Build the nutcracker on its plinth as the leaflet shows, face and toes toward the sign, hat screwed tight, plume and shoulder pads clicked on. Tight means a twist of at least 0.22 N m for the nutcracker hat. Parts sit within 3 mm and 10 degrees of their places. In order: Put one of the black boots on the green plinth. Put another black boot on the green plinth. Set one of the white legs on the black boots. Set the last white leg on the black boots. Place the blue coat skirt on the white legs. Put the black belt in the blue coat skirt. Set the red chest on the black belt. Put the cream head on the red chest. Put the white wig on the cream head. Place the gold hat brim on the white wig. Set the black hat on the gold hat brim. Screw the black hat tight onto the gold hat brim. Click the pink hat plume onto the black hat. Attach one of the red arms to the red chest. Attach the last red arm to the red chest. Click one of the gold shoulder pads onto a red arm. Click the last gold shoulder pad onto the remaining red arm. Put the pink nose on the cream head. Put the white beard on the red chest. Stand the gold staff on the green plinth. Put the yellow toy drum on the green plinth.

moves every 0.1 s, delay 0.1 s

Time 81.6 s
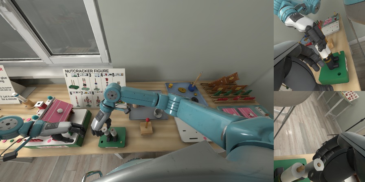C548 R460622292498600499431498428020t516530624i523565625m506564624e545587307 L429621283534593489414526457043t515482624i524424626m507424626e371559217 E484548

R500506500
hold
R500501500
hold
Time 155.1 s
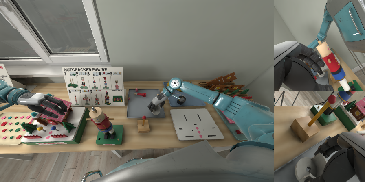C548 R534640335500600500405500468051t515513624i524579626m506578625e604579296 L417591299555582482416554491043t515482624i524424626m507424626e376563239 E484548

R500475497491505509500 L528507480507491484500t500513500i500487500m500487500
R500465489486507513500 L537509473509488479500t500512500i500488500m500488500
R499460483483508515500 L541509471510487478500t500508500
R498463482484508515500 L538509474510488479500
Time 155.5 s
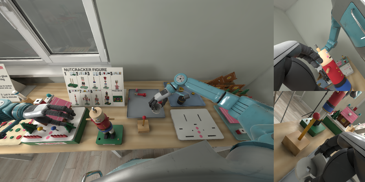C548 R534628332485598485405482477051t515513624i524579626m506578625e607577295 L430594291574568499433573487068t515494624i524411626m507411626e374567225 E484548

R498468483486507513500 L534509478508489482500e508520466
R497471483486506513500 L532509480508490483500e517533467
R492469479484507515500e513494487 L538510479509489480500e529545463
R486468474482508517500 L545510479510487477500e542553462
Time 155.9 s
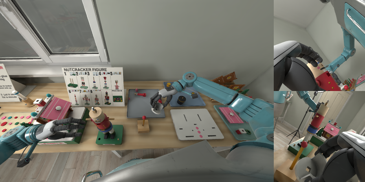C548 R532614323463587467409459493051t515513624i524579626m506578625e613575289 L445596282587544519457590489072t515497624i524410626m507410626e377575209 E484548

R478471471480509518500 L549510488510486477500e559560468
R471478471480509518500 L549508499510487478500e574560478
R465486472480509518500 L543506508508489482500e574549491
R461493473480509518500e486538475 L534503512506492487500e562534500
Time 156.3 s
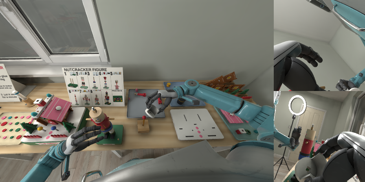C548 R520601311439563452423439519051t515513624i524579626m506578625e617576283 L465599280591510541490600498072t515497624i524410626m507410626e401600197 E484548

R458499474481510518500e475551466 L519501509503496493500e536518503
R456502475481510518500e465554460
R455503476481509518500e459550457 L500500500
R456504476482509518500
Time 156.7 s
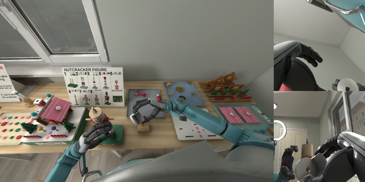C548 R502600300419529448445431548051t515513624i524579626m506578625e607595270 L472599283588500547499600502072t515497624i524410626m507410626e418609197 E484548

R462504479484508515500e457533457
R470503483487507512500e462523462
R483501490492504507500e477511477
R494500497e492503493
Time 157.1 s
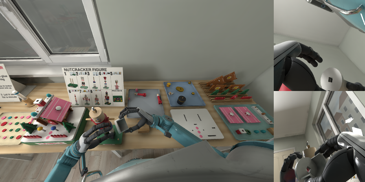C548 R487600292411500455466435568051t515513624i524579626m506578625e590609252 L472599283589500546499600502072t515497624i524410626m507410626e418609197 E484548

hold
hold
hold
hold
L507500505498502497500e511505505
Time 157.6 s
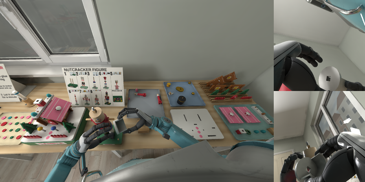C548 R486600292411499455466435568051t515513624i524579626m506578625e588610250 L472599283589500546499600502072t515497624i524410626m507410626e418609197 E484548

L513499509496503494500e520509509
L514499509e520508508
L511500506499501499500e514505505
L506500503e508503503
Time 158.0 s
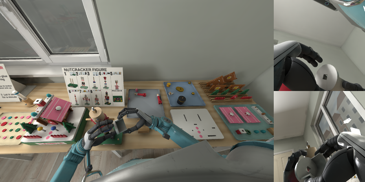C548 R486600292411499455466435568051t515513624i524579626m506578625e588610250 L476599285590497544504600498072t515497624i524410626m507410626e424611199 E484548

hold
hold
hold
Lt500494500i500504500m500505500
Lt500488500i500510500m500511500
